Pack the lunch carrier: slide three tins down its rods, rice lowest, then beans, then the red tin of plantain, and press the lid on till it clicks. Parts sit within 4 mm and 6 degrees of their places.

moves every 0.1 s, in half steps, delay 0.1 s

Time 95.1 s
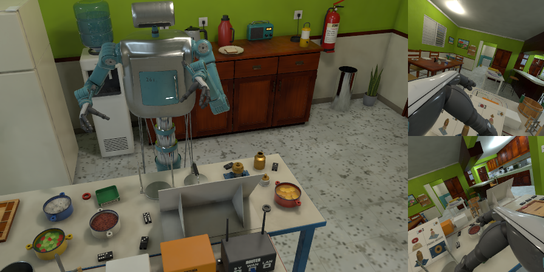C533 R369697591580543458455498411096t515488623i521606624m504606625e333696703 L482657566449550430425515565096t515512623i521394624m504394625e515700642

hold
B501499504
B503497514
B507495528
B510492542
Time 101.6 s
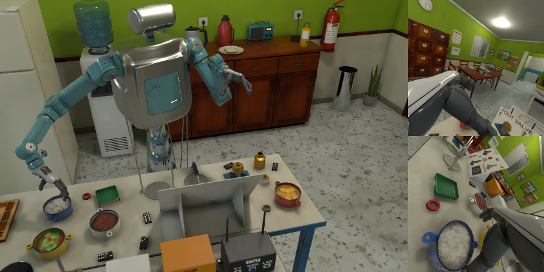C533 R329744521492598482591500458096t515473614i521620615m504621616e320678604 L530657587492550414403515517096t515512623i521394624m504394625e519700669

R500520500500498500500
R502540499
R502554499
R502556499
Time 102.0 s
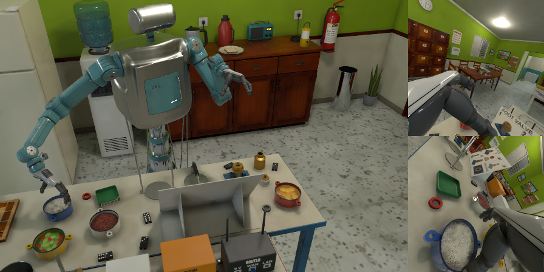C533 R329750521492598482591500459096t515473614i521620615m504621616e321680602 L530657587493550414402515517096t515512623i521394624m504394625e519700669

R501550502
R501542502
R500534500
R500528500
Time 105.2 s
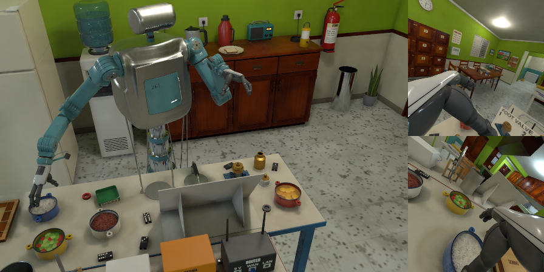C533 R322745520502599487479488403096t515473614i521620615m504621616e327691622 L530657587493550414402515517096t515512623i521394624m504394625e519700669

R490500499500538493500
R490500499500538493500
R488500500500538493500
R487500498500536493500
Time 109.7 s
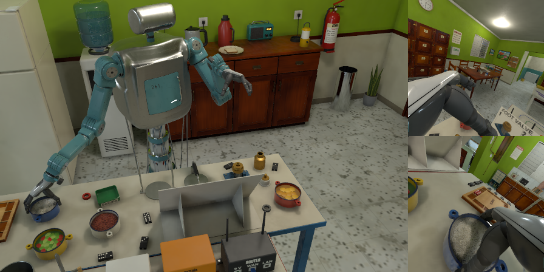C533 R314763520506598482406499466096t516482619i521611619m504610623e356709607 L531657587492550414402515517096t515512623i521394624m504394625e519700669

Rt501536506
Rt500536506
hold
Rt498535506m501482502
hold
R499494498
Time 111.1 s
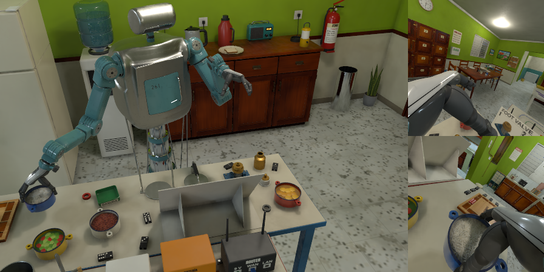C533 R314746519506598482406500467096t515484620i522613619m504611623e352708608 L530657587493550414403515517096t515512623i521394624m504394625e519700669

hold
R524490497500492500500
R550480490500482500500t498530504i498471506m502477502
R574472487500474500500
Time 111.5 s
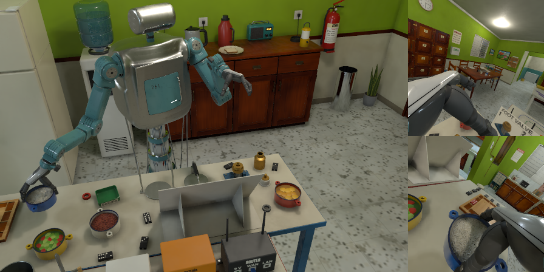C533 R317745519507598482407500463096t515484621i522613619m504612623e353708608 L530657587493550414403515517096t515512623i521394624m504394625e519700669

R590468487499468498500
R599466489499466498500
R601464492499464498500e503500505
R600462495501464497500t498529504m502476502e501500502
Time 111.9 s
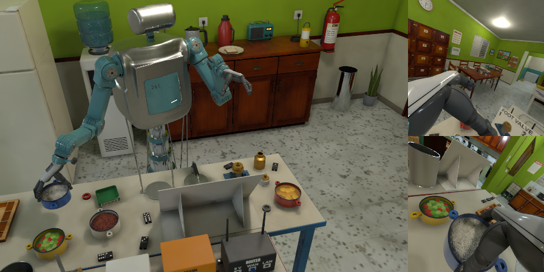C533 R337738516511598484418500442096t515484621i522613619m504612623e355709609 L530657587493550414402515517096t515512623i521394624m504394625e519700669

R599462498502464499500e502500496
R600462502499464498500e504502495
R600462507499464498500e506502494
R599464512501466497500t497528504i497470506e506500491
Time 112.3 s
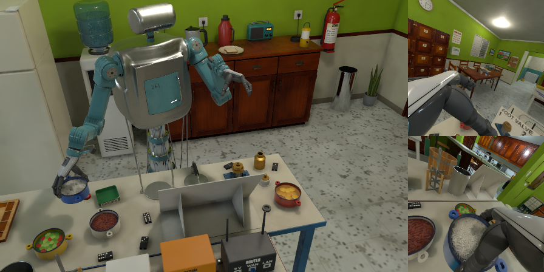C533 R358730517516598488437500423096t515484621i522613619m504612623e356709609 L530657587493550414402515517096t515512623i521394624m504394625e519700669

R598462515501466497500
R599460519499464498500
R596460523499464498500
R595462529501464497500
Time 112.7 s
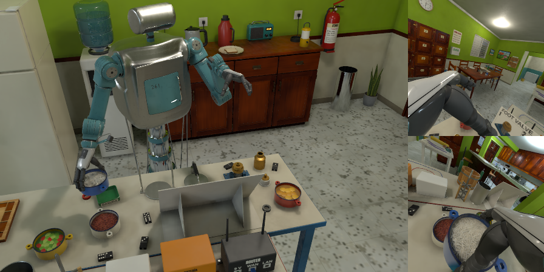C533 R380722520519598492459500409096t515484621i522613619m504611623e357710608 L530657587493550414402515517096t515512623i521394624m504394625e519700670

R593462533501464497500t497527504m502475502
R593462537501464497500
R591464541501466497500
R589468546499466498500
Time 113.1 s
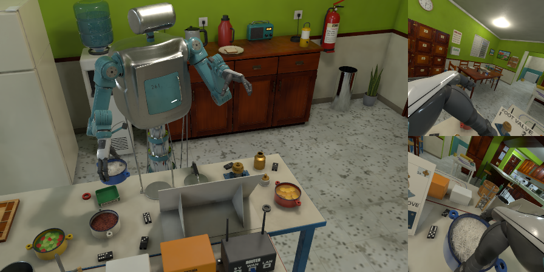C533 R400715528522598497484501401096t515483620i522613619m504611623e361710604 L530657587493550414402515517096t515512623i521394624m504394625e519700670

R590472551499464498500
R588480556501464497500
R588486559501464497500e520502490
R583494559501466497500
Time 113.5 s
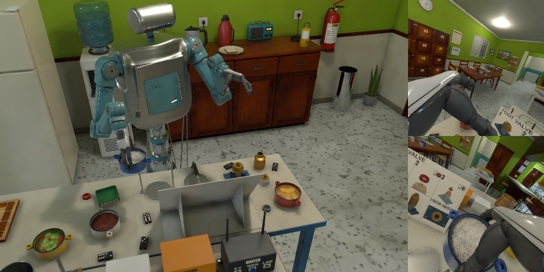C533 R419710540523597503510500401096t515483620i522613619m504611623e366710601 L530657587493550414402515517096t515512623i521394624m504394625e519700670

R576498559502468499500
R559500551500474500500t498526504i497469506
R542500538499480498500
R525500522501488497500
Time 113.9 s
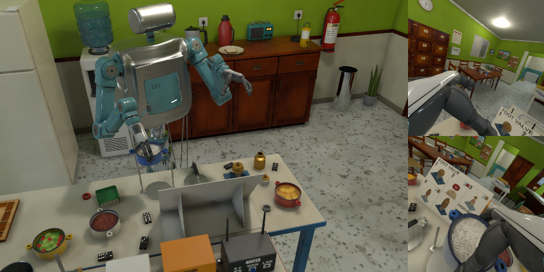C533 R434710552521597507531500405096t515483620i522613619m504611623e370711601 L531657587493550414402515517096t515512623i521394624m504394625e519700670

R515500512502494499500
R508500505m503474502
R502498503500498500500
R500498500
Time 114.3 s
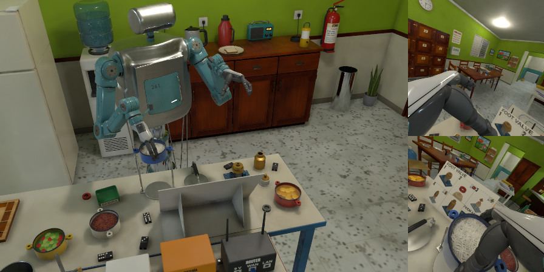C533 R437710554522597509536500407096t515483620i522612619m504611623e372712601 L530657587492550414402514517096t515512623i521394624m504394625e519700670

hold
hold
hold
R498522501498500501500
R499546503497498502500
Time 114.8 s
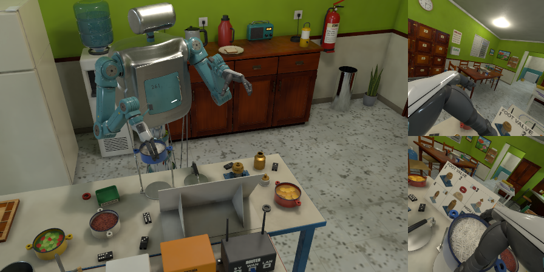C533 R437710554522597509536500407096t515483620i522612619m504611623e371711601 L530657587492550414403515517096t515512623i521394624m504394625e519700670

R499558503
R501554502
R500542500
R500530500
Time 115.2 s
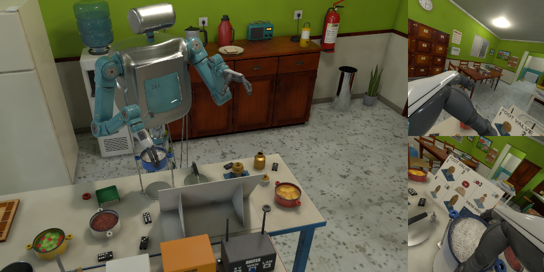C533 R437721554520598507537499407096t516483620i522612619m504611623e366712608 L530657587492550414403515517096t515512623i521394624m504394625e519700670

R500524500
R498526501
R498536501i497468506
R500552500
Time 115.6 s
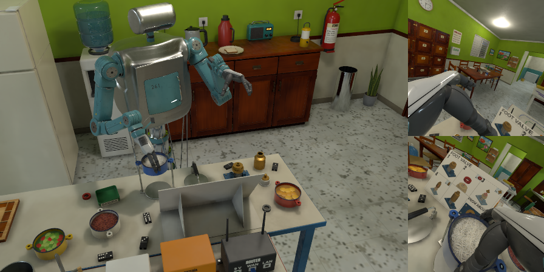C533 R437728554521598507537499407096t516483620i522612619m504611623e364712612 L530657587492550414403515517096t515512623i521394624m504394625e519700670

R500568500
R500578500
R501582502
R501578502
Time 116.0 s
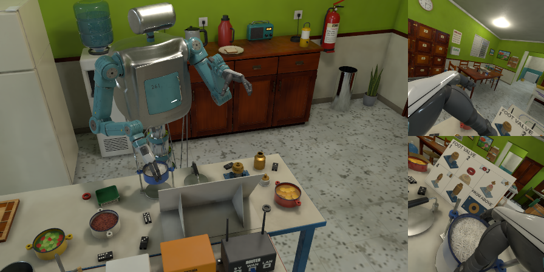C533 R437742554520598507537499407096t516483620i522612619m504611623e362712617 L530657587492550414402515517096t515512623i521394624m504394625e519700670

R500562500
R500544500
R500532500
R500526500
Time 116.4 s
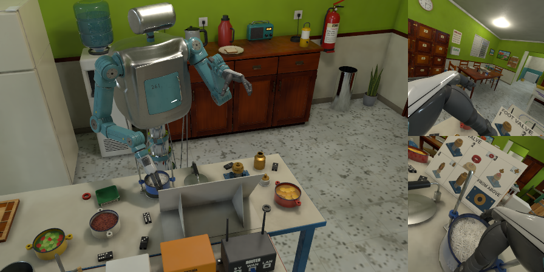C533 R437756554521598507537499407096t516483620i522612619m504611623e362712620 L530657587493550414402515517096t515512623i521394624m504394625e519700670

R500514500
hold
hold
R498500501t500523505i498476506m502481503
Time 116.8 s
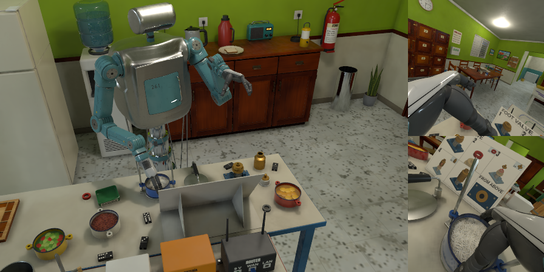C533 R437760554521598507537499407096t516483620i522612619m504611623e362713621 L530657587492550414403515517096t515512623i521394624m504394625e519700670

Rt499507502i499492503m501494502
Rt500500499i500501500m500500499
R500500500t499499499i500501499m500501499
Rt500498499i500501499m500501499
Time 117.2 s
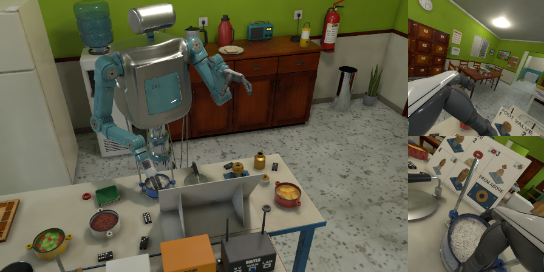C533 R437760554521598507537499407096t516482620i522615618m504613623e362713621 L530657587492550414403515517096t515512623i521394624m504394625e519700670

Rt500498499i499501499m500502499
Rt500496498i499505496m500507495
Rt500491493i499510492m500510492
Rt498492494i500508494m500507493
Rt497496497i500503498m500503497
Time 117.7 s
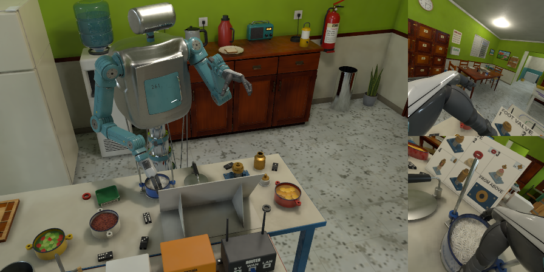C533 R437760554521598507537499407096t516475617i521621614m504619618e362713621 L530657587492550414403515517096t515512623i521394624m504394625e519700670

Rt500500499i500499502
Rt501500500i500497503
hold
hold
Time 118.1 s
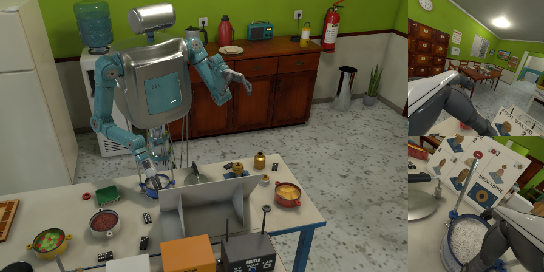C533 R437760554521598507537499407096t515471613i521623613m504623615e362713621 L530657587492550414403515517096t515512623i521394624m504394625e519700670

hold
R500474500i500499501m500499501
R500444500t500501500i500498501
R500416500t500509505i500493504m500496502
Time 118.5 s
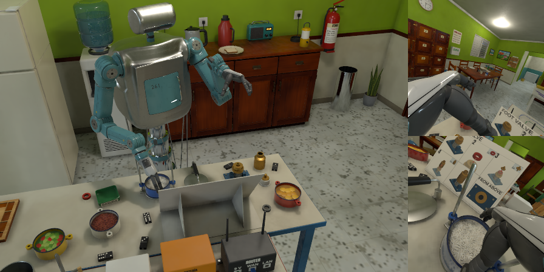C533 R437756554521598507537499407096t515471613i521621614m504622615e362713621 L530657587492550414403515517096t515512623i521394624m504394625e519700670

R500402500t500501501i500499500m500499500
R500394500t500505503i500495502m500497501
R499392498499498503500t500495497i500504498m500502499
R495394491498492504500t500497498e506494438
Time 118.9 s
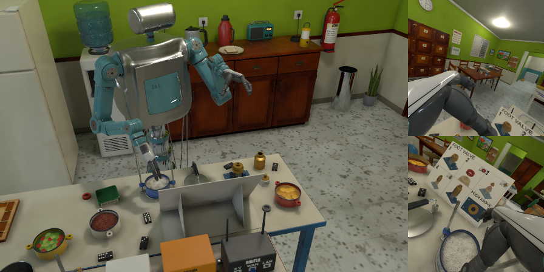C533 R437735554521598507537499407096t515476616i521616616m504619616e363712617 L530657587492550414403515517096t515512623i521394624m504394625e519700670

R486402481496484505500e496486425
R471430464493476507500e480480428
R458460451489468509500
R451488443489466509500
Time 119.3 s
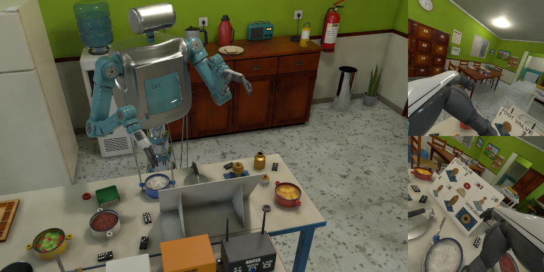C533 R432718549516599505550496413096t515473614i521621614m504622615e362710603 L531657587492550414402514517096t515512623i521394624m504394625e519700670

R448504438488466507500
R448518438488466507500
R448524438489468509500
R449532440489468509500
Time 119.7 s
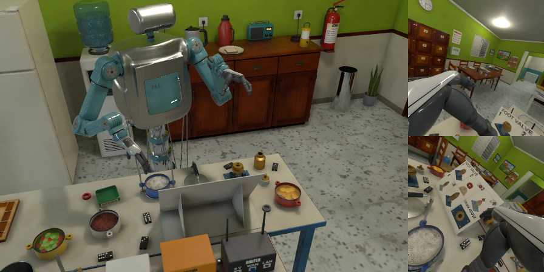C533 R421719535509600499570493429096t515473614i521621614m504622615e350702595 L530657587492550414403515517096t515512623i521394624m504394625e519700669

R449536440488466507500
R448538442486466508500e473474483
R448540442486468508500e484476482
R451540443486468508500e490476476
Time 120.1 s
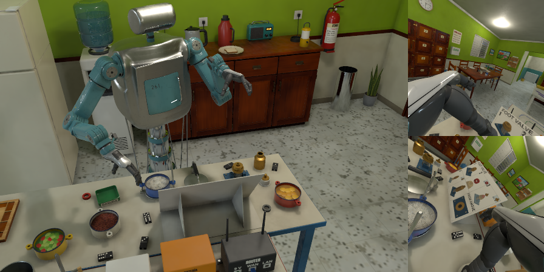C533 R410727522504600492586493450096t515473614i521621614m504622615e342695590 L530657587492550414403515517096t515512623i521394624m504394625e519700669

R450540441487466510500e496476470
R450540441487466510500e504482467
R449540444487466510500e512484467
R449538444488468507500
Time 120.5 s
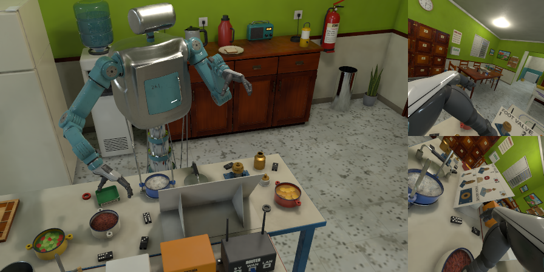C533 R399736509500599483596495473096t515473614i521621614m504622615e341690584 L530657587493550414402515517096t515512623i521394624m504394625e519700669

R453536447488470507500
R462530457491474508500
R474522469493482507500
R481514481493488504500
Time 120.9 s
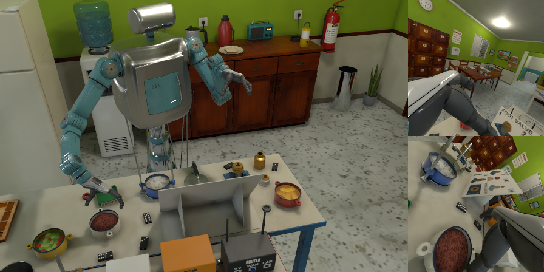C533 R390742499500597476600499494096t515473614i521621614m504622615e346688577 L530657587493550414402515517096t515512623i521394624m504394625e519700670

R488508488497494502500
hold
hold
hold
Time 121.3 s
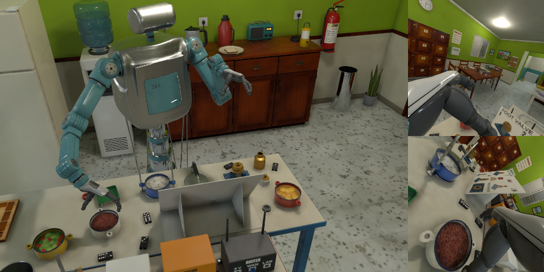C533 R388744497500597474600500498096t515473614i521621614m504622615e348687574 L530657587493550414403515517096t515512623i521394624m504394625e519700670

R500500500
hold
R500500500500498500500
hold
hold
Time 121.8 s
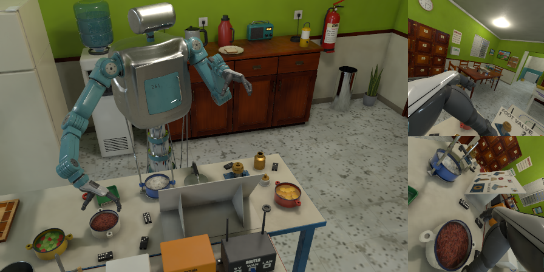C533 R388744497500597474600500498096t515473614i521621614m504622615e348687574 L530657587492550414403515517096t515512623i521394624m504394625e519700670

R500520500
R500542500
R500556500
R498558501
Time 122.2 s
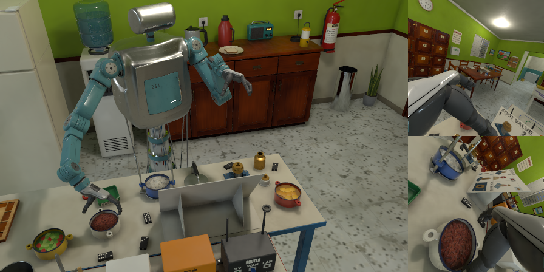C533 R388750497500597474600500499096t515473614i521621614m504622615e350688574 L530657587493550414402515517096t515512623i521394624m504394625e519700670

R500552500
R500542500
R500534500
R500526500
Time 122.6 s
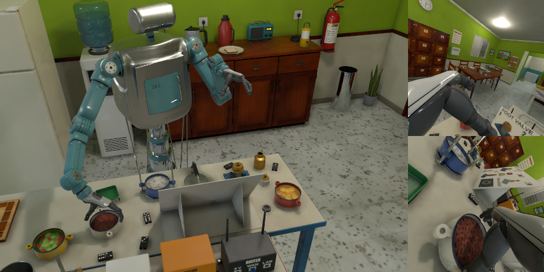C533 R388760497500597474600500498096t515473614i521621614m504622615e356690572 L530657587493550414402515517096t515512623i521394624m504394625e519700670

R500516500
hold
hold
hold
Rt500504503i500495504m500495504
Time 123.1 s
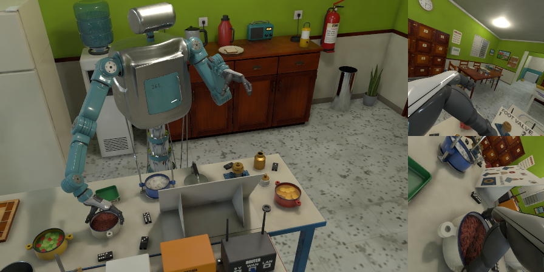C533 R388763497500597474600500498096t515473614i521621614m504622615e359690571 L530657587492550414403515517096t515512623i521394624m504394625e519700670

Rt500505504
Ri500494504m500495504
Rt500498498i500499500m500495503
Rm500494503
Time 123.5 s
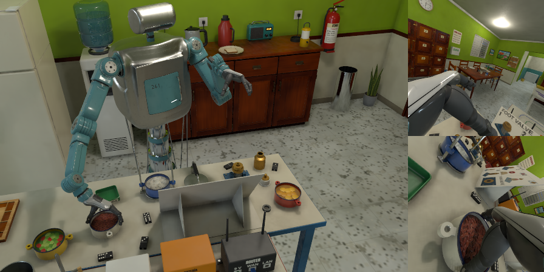C533 R388763497500597474600500498096t514475617i521618617m504616620e359690571 L530657587492550414402515517096t515512623i521394624m504394625e519700670

Rm500494503
Rt501500500i500498501m500499500
Rt501514506i500490504m500495500
Rt501528510i499480507m500490501
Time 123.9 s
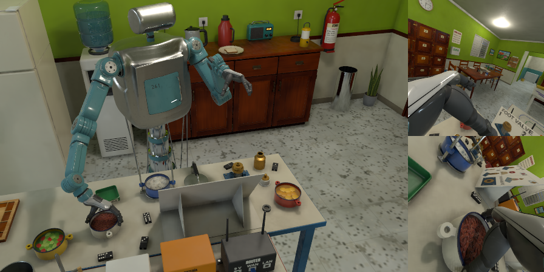C533 R388763497500597474600500498096t515474615i521617617m504613622e359690571 L530657587492550414402515517096t515512623i521394624m504394625e519700670

Rt502539510i499474507m500485502
Rt502536508i499476506m500485502
Rt503537507i499475506m500483503
Rt502536506
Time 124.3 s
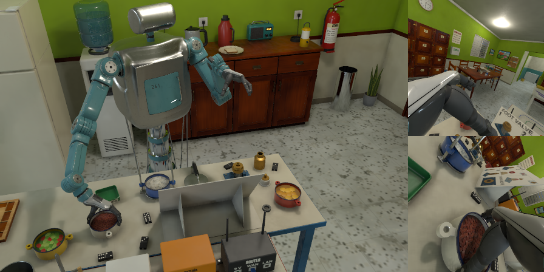C533 R388763497499597474600500499096t515482619i521611619m504610622e359690571 L530657587492550414403515517096t515512623i521394624m504394625e519700670

hold
hold
R500502500498502501500
hold
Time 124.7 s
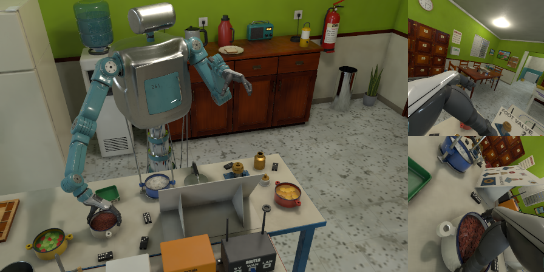C533 R388763497499597474600500499096t516482619i521611619m504610623e359690571 L530657587492550414403515517096t515512623i521394624m504394625e519700670

hold
Rt499534506i500475506m501482502
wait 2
R501496502
R501484502
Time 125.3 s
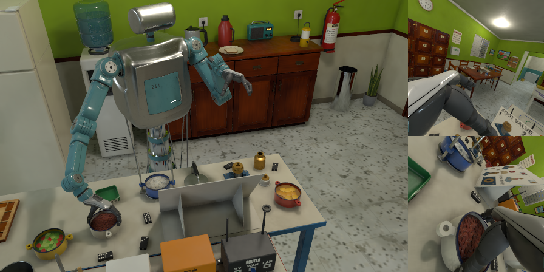C533 R388763497499596474600501498096t516482620i521612619m504611623e358691572 L530657587492550414403515517096t515512623i521394624m504394625e519700670

R502458499t499533505i499474506
R501436497
R500426500
R500430500
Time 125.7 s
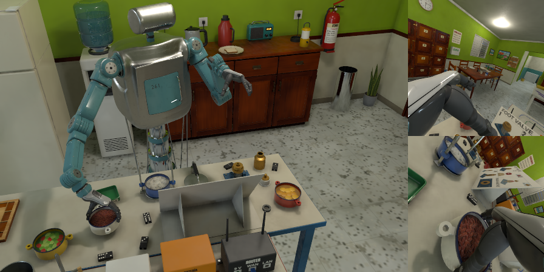C533 R388755497499596474600501498096t516483620i522612619m504611623e353690574 L530657587492550414403515517096t515512623i521394624m504394625e519700670

R500454500
hold
Rt498531505m500480502
hold
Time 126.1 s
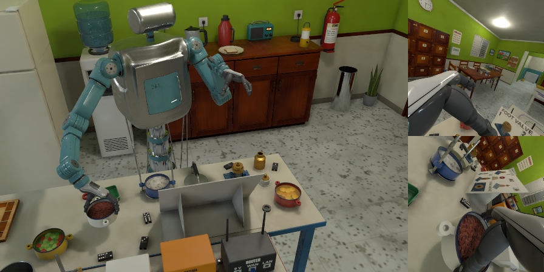C533 R388746497499596474600501498096t516483620i521613619m504611623e349688574 L530657587492550414403515517096t515512623i521394624m504394625e519700670

R502494503500498500500
R511482514500490500500t497531505i499472507
R524466528500480500500
R536450544500472500500
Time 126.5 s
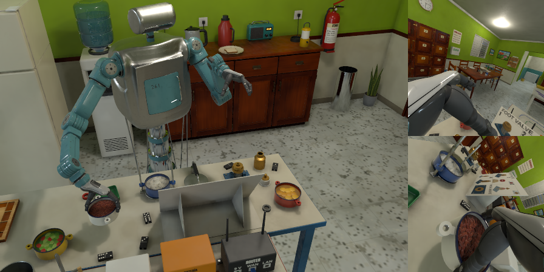C533 R389743499500596474600500503096t516483620i521613619m504611623e348687575 L530657587492550414403515517096t515512623i521394624m504394625e519700670

R545440555501466502500t497530504m501479502
R548436560503462501500
R547434558502460499500
R549434557502460499500
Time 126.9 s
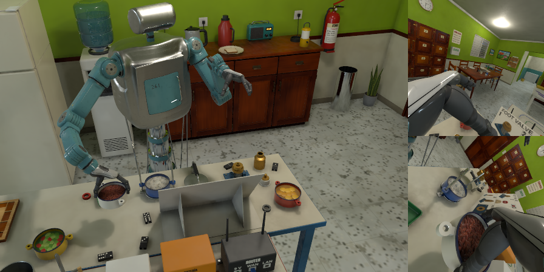C533 R399731510506597475596501528096t516483620i522613619m504611623e344685576 L530657587493550414403515517096t515512623i521394624m504394625e519700670

R549434557500460500500
R550436559500462500500t497528504i499471506
R551440560503462501500
R552448562503460501500
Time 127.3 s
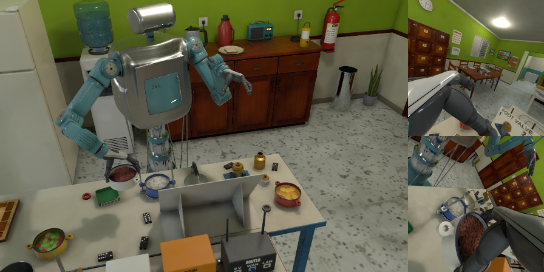C533 R410717523513597477584502554096t516483620i522613619m504612623e344682573 L530657587493550414402515517096t515512623i521394624m504394625e519700670

R556458564502460499500
R560470567502462499500
R562480570502462499500
R560490571500462500500t496527504m500478502
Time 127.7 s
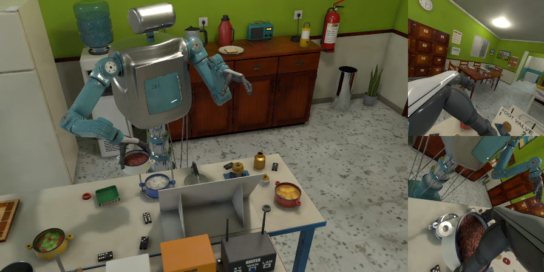C533 R422710537518597483565501576096t516483620i522612619m505612623e349682569 L530657587493550414402515517096t515512623i521394624m504394625e519700670

R559496570500464500500
R549500557502470499500
R537502541502478499500
R523500526500486500500
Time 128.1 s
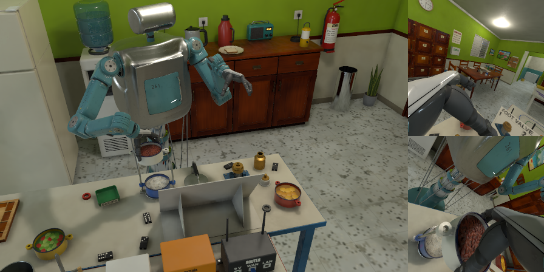C533 R434709551522597488544501590096t515483620i522612619m504612623e359685567 L531657587493550414402515517096t515512623i521394624m504394625e519700670

R514500515500492500500
R507500507
Rt497526504i498470506m501477502
hold
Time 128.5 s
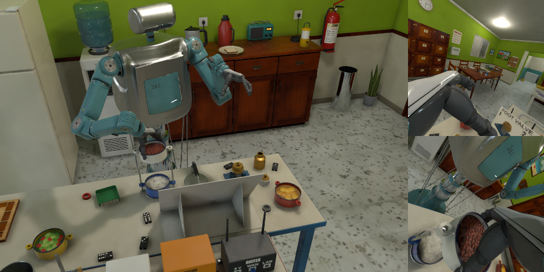C533 R437710554523597489539501592096t515483620i522612619m504612623e362686566 L530657587492550414402515517096t515512623i521394624m504394625e519700670

hold
hold
R501520502501500502500
R501544502502500503500
R501556502502502503500
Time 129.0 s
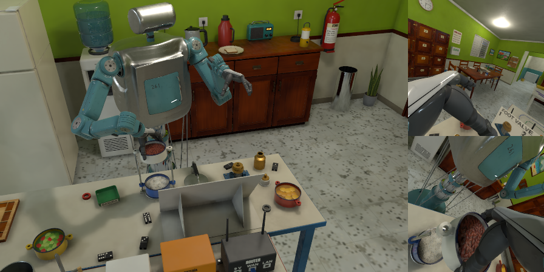C533 R437711554522597489539501592096t515483620i522612619m504611623e362687567 L530657587492550414403515517096t515512623i521394624m504394625e519700670

R501554502502502503500
R501542502
R499530503
R498524501t498526504m501476502
